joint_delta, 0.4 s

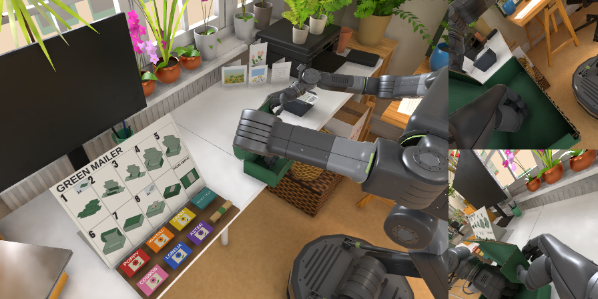R joints 47 37 -48 80 106 -46 22, 538 -70 882, -30 87 -39, 95 26 -16, 17, tips 16 37 120, 21 67 123, 4 72 124, -12 75 122, -28 76 109. L joints 98 19 -136 85 -34 22 111, 455 47 749, 0 7 -100, -1 100 6, 0, tips 14 -55 117, 21 -48 122, 4 -52 122, -13 -59 121, -28 -61 109. Torso joints 270. Base. Camera 52 760 1609, 48 -54 -69, -76 -65 -2

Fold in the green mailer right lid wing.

R499494488520478519531483t502520493i500482496m500488498r500489500l500489500 L492499500495500502497508t501520507i500490504m500494504r500496502l500501500 B500500500
